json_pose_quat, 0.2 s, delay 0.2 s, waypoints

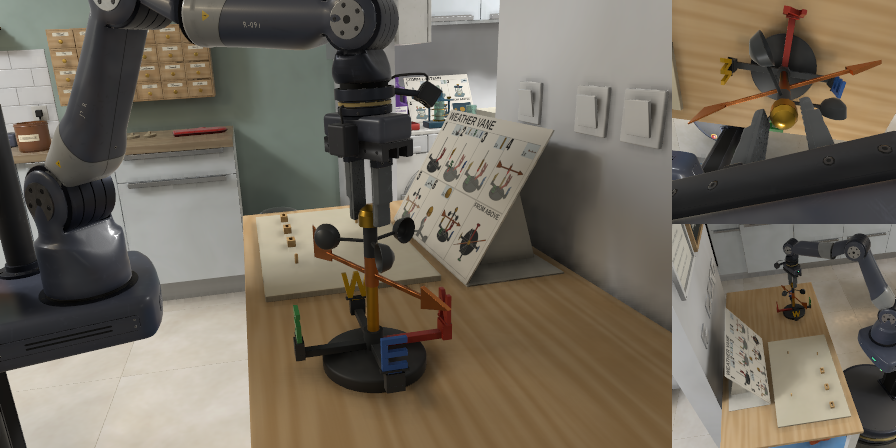R 415 -417 214, 1 0 -100, 22 -98 1, 35. Base. Camera 133 -980 399, 37 88 -30, 91 -40 -5
{"arm": {"position": [0.415, -0.417, 0.214], "rotation": [0.002, 0.994, 0.110, 0.005], "gripper": 0.035}, "base": [0.000, 0.000, 0.000]}

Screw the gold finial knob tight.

{"arm": {"rotation": [0.004, 0.859, 0.511, 0.001], "gripper": 0.000}}
